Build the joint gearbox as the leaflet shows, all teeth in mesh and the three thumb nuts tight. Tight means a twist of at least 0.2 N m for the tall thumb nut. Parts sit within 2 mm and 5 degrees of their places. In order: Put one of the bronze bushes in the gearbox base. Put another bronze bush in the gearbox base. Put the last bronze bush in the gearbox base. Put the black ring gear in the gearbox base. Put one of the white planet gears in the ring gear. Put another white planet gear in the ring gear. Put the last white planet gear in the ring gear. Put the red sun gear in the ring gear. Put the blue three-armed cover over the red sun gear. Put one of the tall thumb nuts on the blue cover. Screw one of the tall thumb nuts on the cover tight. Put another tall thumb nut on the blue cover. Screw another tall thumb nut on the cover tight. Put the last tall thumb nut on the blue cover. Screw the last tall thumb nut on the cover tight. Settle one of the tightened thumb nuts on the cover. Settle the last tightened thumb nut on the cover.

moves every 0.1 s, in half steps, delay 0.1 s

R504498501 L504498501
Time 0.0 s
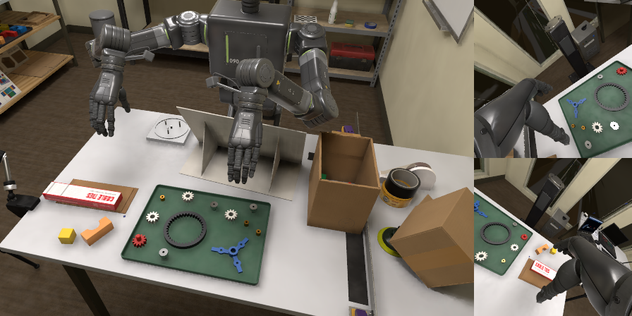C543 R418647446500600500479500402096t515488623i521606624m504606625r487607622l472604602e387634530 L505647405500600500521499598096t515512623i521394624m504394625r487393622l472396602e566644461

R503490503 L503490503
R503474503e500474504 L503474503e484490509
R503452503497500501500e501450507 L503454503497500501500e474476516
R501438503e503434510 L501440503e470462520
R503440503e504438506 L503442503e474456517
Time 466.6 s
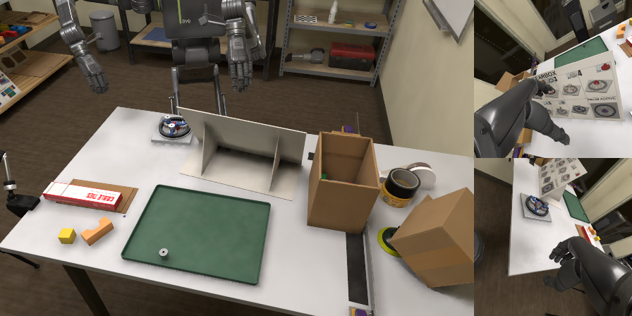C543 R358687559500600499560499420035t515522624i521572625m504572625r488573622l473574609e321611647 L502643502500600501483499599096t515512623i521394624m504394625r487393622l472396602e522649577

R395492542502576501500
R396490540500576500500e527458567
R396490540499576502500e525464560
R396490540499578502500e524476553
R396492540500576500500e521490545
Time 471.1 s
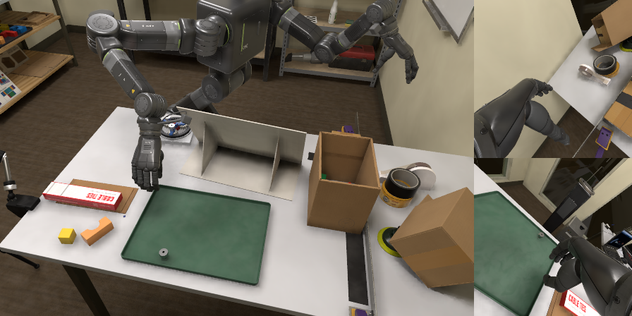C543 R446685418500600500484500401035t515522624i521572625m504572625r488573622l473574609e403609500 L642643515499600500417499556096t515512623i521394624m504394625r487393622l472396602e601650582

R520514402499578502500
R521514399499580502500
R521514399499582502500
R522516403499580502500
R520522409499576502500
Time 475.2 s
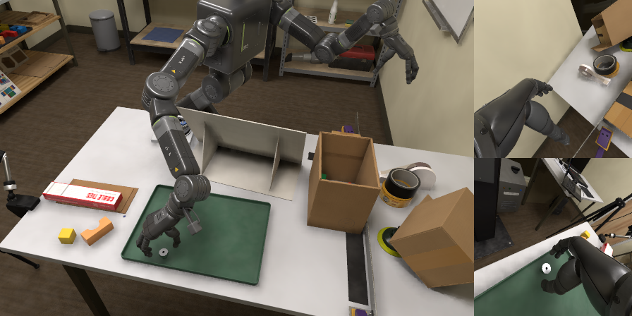C543 R453708380500600500405500469049t515515624i523578625m506579625r490540566l478539560e450631457 L642644515499600500417499556096t515512623i521394624m504394625r487393622l472396602e601650582

R500514504t501510499i500495500m500495499r500500499l501500498
R499512502t500501500i500497500m500496500r501500500l501500500
R499510502t500503500i500496500r500500501
R499508502t500507499i500496500m500497500r500501500l500499500
R499504504t500499500i501500500m500499500r500500501l500499500
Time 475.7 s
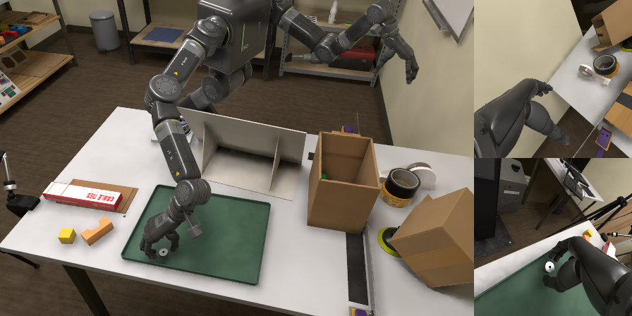C543 R453712380500600500405500469037t515521624i523572625m506572625r490540566l479539560e452632457 L642644515499600500417499556096t515512623i521394624m504394625r487393622l472396602e601650582

R499502502t500499500i500501500l501500500
Ri500501500l500501500
R501498503
hold
Rt500501500
Rm500499500
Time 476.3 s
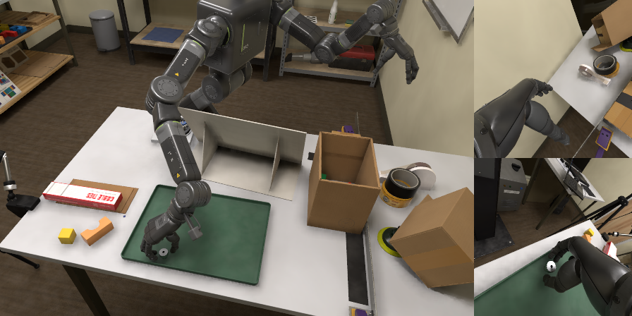C543 R453713380500600500405500469035t515522624i524572625m506571625r490540567l479539559e452633457 L642644515499600500417499556096t515512623i521394624m504394625r487393622l472396602e601650582

Rt500506500i500494500m500494500
Rt500508500i500492500m500493500r500500499
Rt500510498i499495499m500496499r500500498l500500499
Rt499500500i500499500m500498500r500500499l501500500
R499496504t500501501i500497501m500497501
Rt501509498i500495499m500495499e505496498
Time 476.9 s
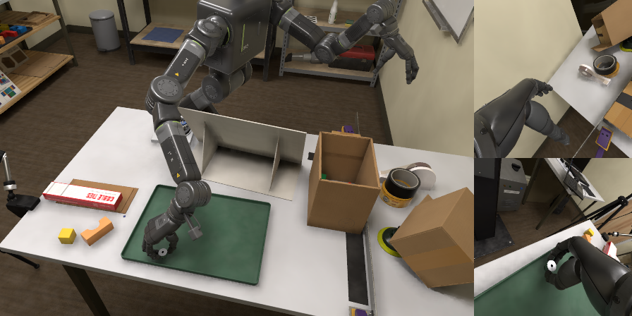C543 R453713380500600500405500469021t515528624i524565626m506565625r490540565l479539559e452633457 L642644515499600500417499556096t515512623i521394624m504394625r487393622l472396602e601650582

Rt503525491i498487496m499488495r500500497l500500498
Rt503531487i498485494m499485493
Rt502525490i498487495m499488494r500500497l500500497
Rt502522492m500488495r500500497
Rt502520493i498488497m500489496r500500497l501501498
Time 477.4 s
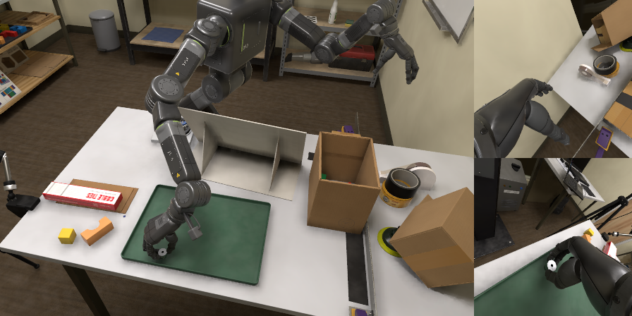C543 R453713380500600500405500469015t515532623i523563625m505562624r490540562l479540556e452632457 L642644515499600500417499556096t515512623i521394624m504394625r487393622l472396602e601650582

R499490502500498500500t501518494i499490497m500491497r500500497l501501498
R499472502500496500500t501516495m500492497r500500497l500501498
R499444504500490500500t501514496i499492498m500493497r500501497l500500498
R500408504500484500500t501512496i499494498m500494497l500500498
R502392512500472500500t501511497m500495498l500501498
